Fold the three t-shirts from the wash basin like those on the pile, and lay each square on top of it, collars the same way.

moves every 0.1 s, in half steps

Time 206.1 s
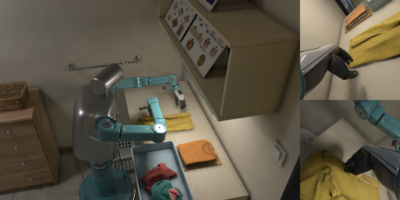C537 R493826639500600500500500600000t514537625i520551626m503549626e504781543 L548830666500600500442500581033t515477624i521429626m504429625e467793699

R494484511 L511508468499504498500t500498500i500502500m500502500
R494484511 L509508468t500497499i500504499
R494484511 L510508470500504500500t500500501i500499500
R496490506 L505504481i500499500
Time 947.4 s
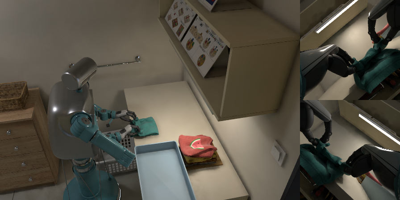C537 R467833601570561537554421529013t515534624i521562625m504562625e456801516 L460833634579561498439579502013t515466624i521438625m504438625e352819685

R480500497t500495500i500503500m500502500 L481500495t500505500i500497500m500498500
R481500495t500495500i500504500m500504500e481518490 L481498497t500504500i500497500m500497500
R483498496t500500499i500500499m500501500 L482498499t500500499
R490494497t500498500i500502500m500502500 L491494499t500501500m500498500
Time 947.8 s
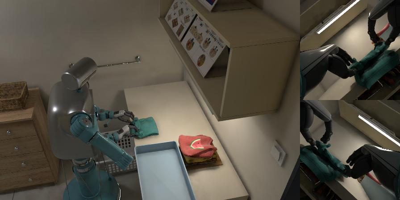C537 R463832600570561537554421529022t515528624i521565625m504565625e452805514 L455833634579562497438579502023t515472624i521434626m504434625e349817685

R500488500499500503500m500502500 L500490500501500502500t500501500i500499500
R506486500 L505486502
R506486500497500503500i500501500 L505486502499500503500t500501500i500499500m500499500
R506486500 L505486502500500504500
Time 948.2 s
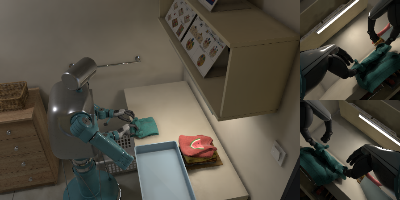C537 R463830600568563536556423530025t515527624i521567625m504567625e453804514 L456830634578563497437578502025t515473624i521433626m504433625e350817686

R506486500499500503500t500499500i500501500m500501500 L505486502500500504500t500502500i500499500m500499500
R509484501498500505500 L510484504500500506500
R513484501497500508500t500498500i500502500m500501500 L513484506501500508500i500498500m500499500
R513482501495500509500i500501500 L515482505499500509500
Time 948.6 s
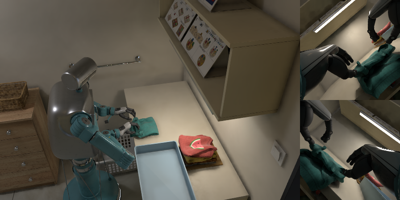C537 R465827600566566535558425531027t515526624i521568625m504568625e455801513 L458827635575566498434575502027t515474624i521432626m504432625e353817687

R513484501495500509500i500501500m500501500 L512482504499500509500t500501500m500498500
R513482501497500508500i500501500 L512482504499500509500
R513484501497500508500 L512486504501500508500
R507490501 L507492501500500506500
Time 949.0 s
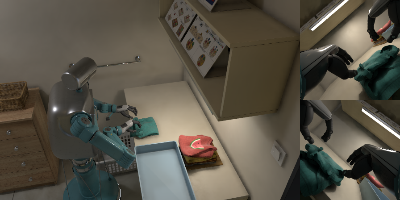C537 R468823601562571533563430534029t515525624i521569625m504569625e457798512 L461824636570571498429570502029t515475624i521431626m504430625e358817690

hold
hold
hold
hold
R512498504495500509500t500499500i500501500m500501500 L512498504501500508500t500501500i500499500
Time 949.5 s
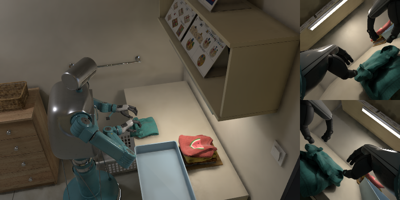C537 R468823601562572533563430534029t515525624i521569625m504569625e457798512 L461824636570572497428570502029t515475624i521431626m504430625e359817690

R525496507492500516500t500498500i500502500m500502500 L524494506502502516500t500502500i500498500m500499500
R530494510490500519500 L531494507502502521500
R530494510490500519500t500497500m500502500 L528496506500500522500t500502500i500498500m500498500
R530494510490500519500i500501500 L528494506500500522500
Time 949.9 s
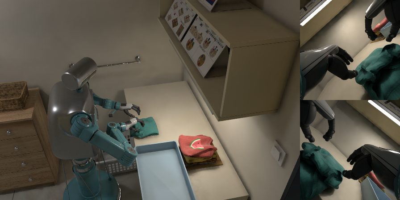C537 R473823602552581528571441538033t515523624i521571625m504571625e460794512 L466823637560580498420560503033t515477624i521429626m504429625e370817692

R530494510490500517500i500501500m500502500e520470507 L528492506502502521500t501502500i500498500m500498500
R530494511490500517500i500501500 L528492506502502521500
R530494511490500519500t501498500i500502500m500502500 L528494506502500521500t500502500i500498500m500498500
R528494510490500519500m500501500 L528494506502500521500
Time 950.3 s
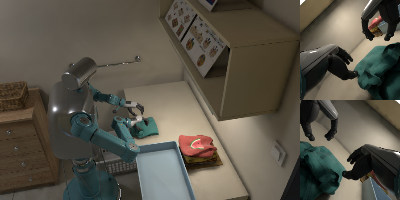C537 R479822604541589521578454542036t515521624i521572625m504573625e463788514 L471822638547588498412547504036t515479624i521427626m504427625e382816693

R527494508490500519500t500498500i500502500m500501500 L530494505500502522500t500502500
R528496510490500519500m500501500 L530496505500502522500
R530500510490500519500t500499500 L530498505502500521500i500499500m500499500
R530504510492500516500e513476512 L528502506501500519500t500501500
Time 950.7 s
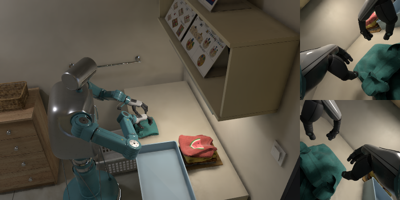C537 R484822606530594515583466544039t515520624i521574626m504574625e466784516 L476822639534594499406534505039t515480624i521426626m504426625e393813692

R529508512492500516500t500499500i500501500m500501500 L527506504500500517500t500501500
R527512513493500516500 L527512504500502517500e537486496
R526514511493500514500t500499500 L527514504500502517500t500501500i500499500m501499500
R527516508493498514500 L526516505502500516500
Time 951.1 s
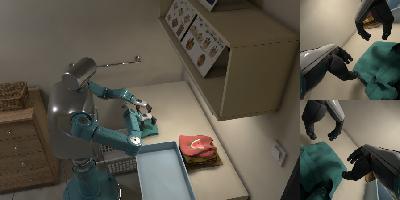C537 R489824608519598510586479546041t515519624i521575626m504575626e468780519 L481823640522598499403522506040t515481624i521425626m504425625e401811690

R527516508492500516500t500499500i500501500m500501500 L526516505502500516500t500501500
R530514510493500516500 L527516504500502517500m500499500
R530512510493500514500t500499500 L527514504500502517500t500501500i500499500
R526516507491500515500 L526516505500500517500
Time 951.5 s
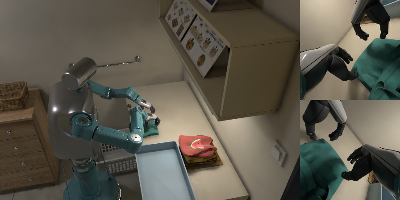C537 R495827610508600504588491547043t515518624i521576626m504576626e469779523 L487827641509600500401509507042t515482624i521425626m504424625e408809688

R522520506493500514500 L522518506502500516500
R517522506496500510500 L517522504501500513500
R512526504497500508500 L512524502501500508500
R508528503496500506500 L506528500500500506500
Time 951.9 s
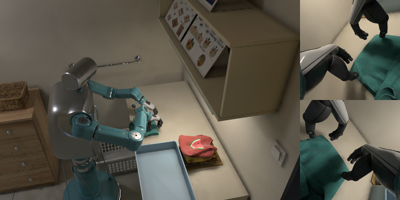C537 R499832611498600499588502547043t515518624i521576626m504576626e469779527 L490832642498600501400498507043t515482624i521424626m504424625e412807685

R503530503498500505500 L504528500500500504500
R503532501498500505500e497506510 L504530500500500504500
R502530499498500505500 L504528499500500506500
R503518501 L502518499
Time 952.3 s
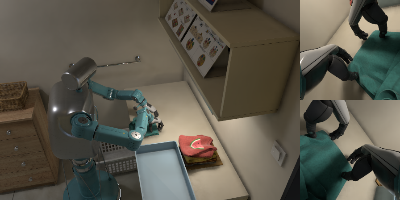C537 R500838611494600497588507547043t515518624i521576626m504576626e469781529 L491838642494600501400494507043t515482624i521424626m504424625e413808684

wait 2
L500500500
Rt500499501
hold
R499502498 L500502500
R499504498 L500506500
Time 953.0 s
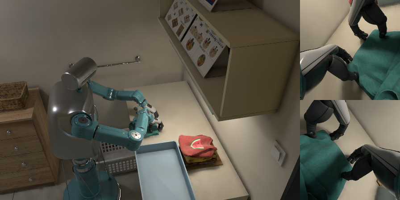C537 R500839611494600497588507547044t515517625i521576626m504576626e469781529 L491839642493600501400493507043t515482624i521424626m504424625e413808683

R500506500 L500506500
L500506500i499500499
R500504500 L500506500
Rt500502500i500499500m500499500 L498506501i500501500
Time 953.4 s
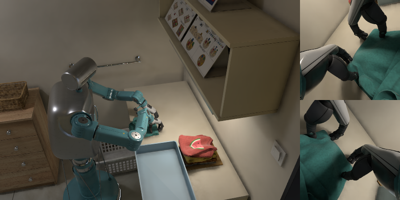C537 R500840611494600497588507547044t515517625i521576626m504576626e468782529 L491840642493600501400493507043t515482624i521424625m504424625e412809683

R499504498t501509498i500494499m500497499 L498506501t501492499i500506499m500503499
Rt501516497i499490499m500495499 Lt501485498i500511499m500505499
R500504500t501518496i499489498m500494498 Lt502480496i500513497m500507498
R500504500t501512498i500493499m500495499 L500504500t501485497i500510498m500506499
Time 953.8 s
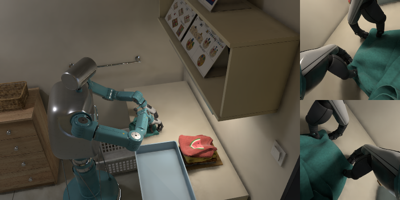C537 R499840611493600497588507547025t516529623i521568625m504571624e468782529 L491840642493600501400493507025t516470623i521433624m504428624e412809683

R500504500t500504500i500497500 Lt500493499i500505500
R500504500t500498501i500500501m500499501 L500504500t500501501i500501501m500502501
R500506500m500499501 L500504500t499504502i500500501
Rt500497501 L500506500t499504502m500501501
Lt499504501m500502500
Rm500499500
Rt499497501 Li500499501
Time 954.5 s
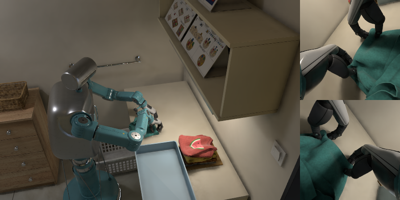C537 R499840611494600497588507547022t516531623i521566625m504568625e468782529 L491841642493600501400493507019t516469623i521435625m504433624e412809683

Ri500501500 L498506501t500503501
Rt499496501 Lt500504501i500498501m500499501
R497506499t500494501i500503500m500501500 Lt500506501i500496500m500498500
Rt500493501m500502500 Lt500507501i500495500m500497501
Li500495500m500497500
R499506498t500493501 L498506501t499506501i500496501
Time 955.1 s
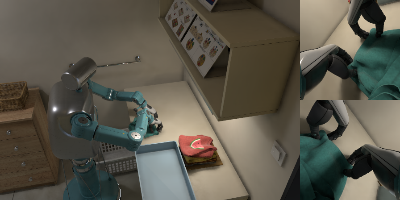C537 R499840611494600497588507547027t515528624i521569625m504570625e468782529 L491841642493600501400493507027t516473624i521431625m504431625e412809683

Rt500497501 Lt499502501i500499500m499500500
Rt500506499i500495499m500498499 Lt500494499i500505499m500503499
Rt501514497i500491498m500495499 L498506501t501486497i500510498m500506499
Rt501518495i500488497m500494498 L498506501t502481495i500512497m500507498
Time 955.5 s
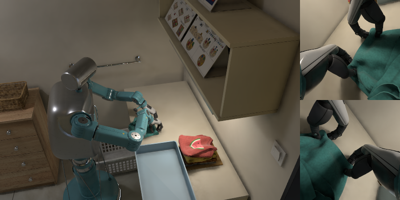C537 R499840611493600497588507547018t516532623i521564624m504567624e468782529 L491841642493600501400493507019t516468623i521435624m504434624e412809683

R499506498m500495499 Li500510497
Rt501512496i500492498m500495499 L500506500t501488496i500508498m500504499
Lt500492497m500504499
R499506498t501510497i500493498 L498506501i500507499
Ri500492498m500497499 Lt500492497m500504499
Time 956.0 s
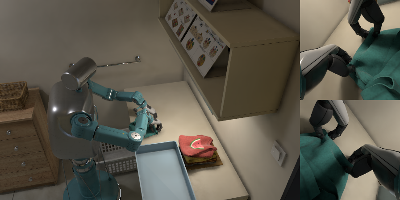C537 R499841611494600497588507547009t516538622i521561624m504563624e468782529 L491841642493600501400493507006t517460621i521440624m504438623e411809683

Rt501511497m500496499 Lt500491497i499507498
R499506498 L497506499i499508498m500504500
Rt501511496i499491497 L496506500t500490497
Rt501512496m500496499 Lm501505499
Lt501489496i500509497
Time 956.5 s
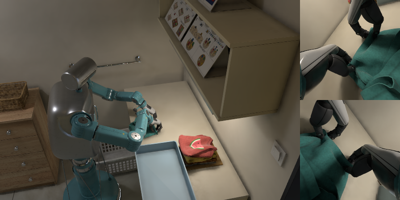C537 R499841611494600497588507547008t516539622i521561624m504562624e468782528 L490841642494600501400494507005t516459622i521440624m504439624e411809683

L498508501m500506498
Ri500490497m501496499
hold
Lt500488496i499509497
Rt501512496m500495499
R499506498 Li500510497
Ri499490497 Li500510497
Rt501513495m500495498
Ri499489497 Lm501506498
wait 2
R499492498500498496500m500495498 L498492501500500496500t501487495
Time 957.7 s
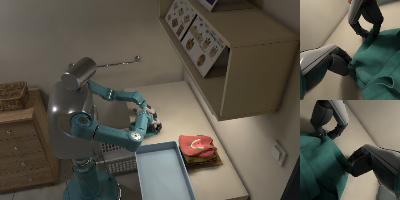C537 R499840611494600497588507547008t516539622i521561625m504561625e468782528 L490841642494600501400494507004t517459622i521440624m504440624e411809683

R497476497504496490500 L501474502499502492500
R497464497506496487500t501514495 L501462504499502487500i500510496
R499460498506496489500i500489496 L503458503498502486500
R502460499508498488500 L504458500498500486500
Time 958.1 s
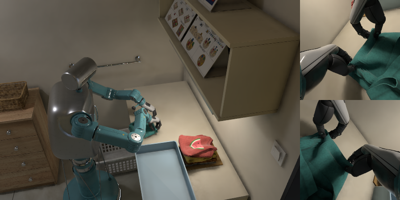C537 R498834610502600500587498550007t516539622i521560625m504561624e469781525 L491834642502600500400502508003t517459622i521441624m504441624e410809686

R502460499508500488500m500495498 L504458500498500486500
R504460499507500486500 L504460500498500486500
R503458501506500487500 L503460503498500486500
R503458501506500489500e504484490 L503460503499500487500
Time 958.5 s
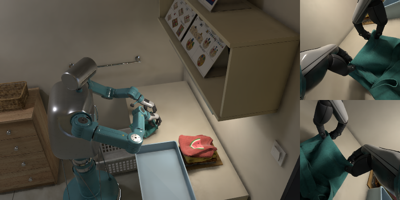C537 R499826611511599506586488550007t516539623i521560625m504561625e469779522 L492826642512599499401512508003t517459622i521441624m504441624e409808687

R504458499508500488500 L503458503499500487500
R504458499508500488500 L505460502498500486500
R504458500507500486500 L505460502498500486500
R507458501506500487500 L506458504498500486500
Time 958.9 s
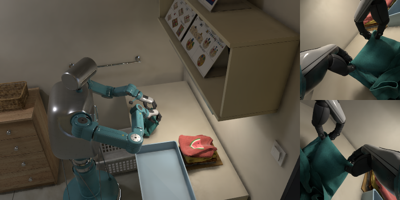C537 R500816611520597511584477549007t516539622i521560625m504561625e469776519 L493817643522598498403522508003t517459622i522441624m504441624e409807689

R512458502506500489500 L510456503498500486500
R512456502506500489500e504482494 L512456502498500486500
R512456502506500489500 L513454501499500487500
R512456504506500489500 L514454503499500487500
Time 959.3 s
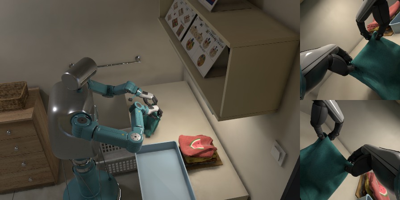C537 R503807611528595515582468547007t516539622i521560625m504561625e470773518 L496807643532595497406532508003t517459622i522441624m504441624e411805689

R512456504508500488500 L512456504499500487500
R514454503507500486500 L510456504498500486500
R513454501506500487500 L510456503498500486500
R513454501506500489500e504480494 L512456502498500486500
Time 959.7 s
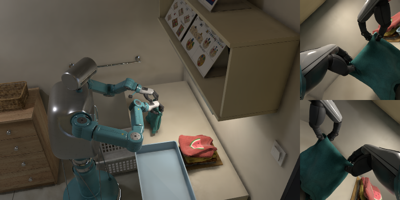C537 R506798612536591520579459546007t516539622i521560625m504561625e470771518 L499798644541591497409541507003t517459622i522441624m504441624e412804690

R513456501506500489500 L513456501499500487500
R516456502506500489500 L516456502499500487500
R517458504505500491500 L519458503500500489500e514480503
R519460503505500491500 L521458504500500489500
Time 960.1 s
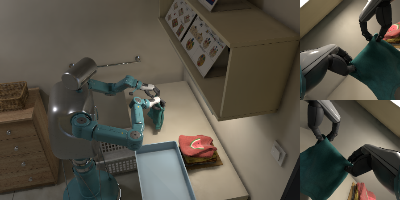C537 R509789613542588523576452544006t516539622i521560625m504561625e471767517 L502790644548588496413548507003t517459622i522441624m504441624e415801690

R519460505505498491500 L519460505500500489500
R520462503505500491500 L519462505498500490500
R521460504505500491500 L519462505499500492500
R519460505505500491500 L521460504498500490500
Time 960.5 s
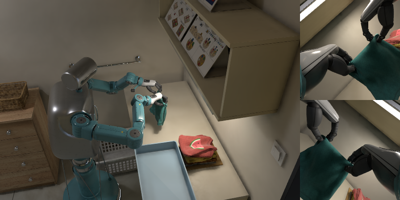C537 R514780614547584527572445542006t516539622i521560625m504561625e471765517 L507780645554584496416555507003t517459622i522441624m504441624e419798690

R521460504505500491500 L521460504500500489500
R521460504505500491500e503482501 L524460506500500489500
R521458504505500491500 L524458506500500489500
R521460504505500491500 L521458504498500490500
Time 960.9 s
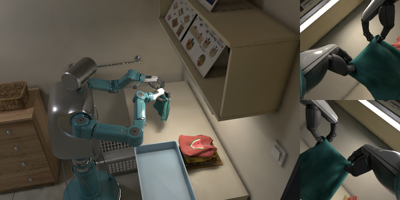C537 R519771615552580530569440540006t516539622i521560625m504561625e472761518 L512772646561579495421561507003t517459622i522441624m504441624e422794689

R521460504507500491500 L519460505498500490500
R520458503507500491500 L519460505500500489500
R518462501505500491500 L519462503501500491500
R512476502 L511474500500500494500
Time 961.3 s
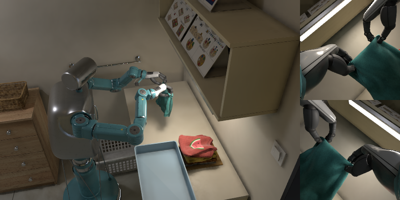C537 R522764616556576533566435538006t516539622i521560625m504561625e472759519 L516764647565576495425565507003t517459622i522441624m504441624e425791688

R504490500
R500498500 L500500500
hold
hold
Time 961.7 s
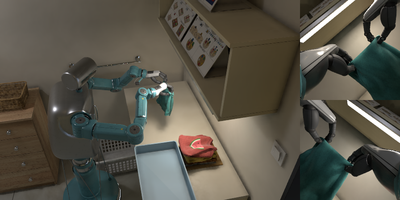C537 R523761616558575533565434537006t516539622i521560625m504561625e472759519 L517762647567574495426567506003t517459622i522441624m504441624e426791687

hold
hold
hold
hold
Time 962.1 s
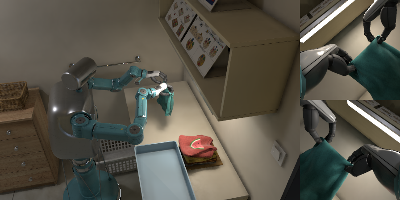C537 R523761616558575533565434537006t516539622i521560625m504561625e472759519 L517762647567574495426567506003t517459622i522441624m504441624e426791687

hold
hold
hold
hold
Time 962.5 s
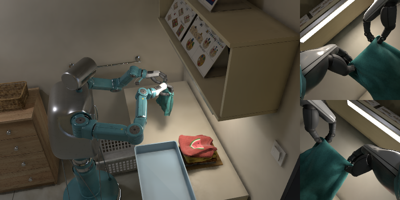C537 R523761616558575533565434537006t516539622i521560625m504561625e472759519 L517762647567574495426567506003t517459622i522441624m504441624e426791687

hold
hold
hold
hold
